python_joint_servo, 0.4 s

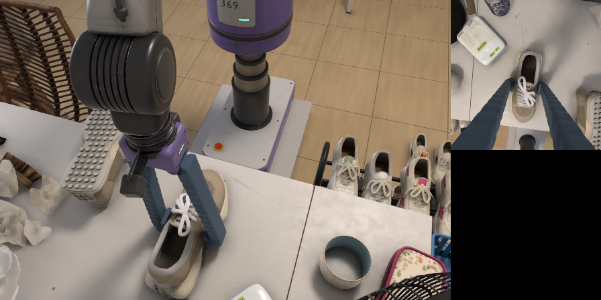R joints -9 52 88 0 40 8, 807 129 41, 0 0 -100, 2 -100 0, 86. Torso joints 204. Camera 1029 339 695, -52 -25 -81, -34 94 -7
arm.servo_j([-0.164, 0.912, 1.537, 0.002, 0.694, 0.144])
arm.gripper.move(0.086)
torso.move(0.204)

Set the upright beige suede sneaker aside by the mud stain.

arm.servo_j([-0.164, 0.909, 1.544, -0.001, 0.685, 0.146])
arm.gripper.move(0.073)
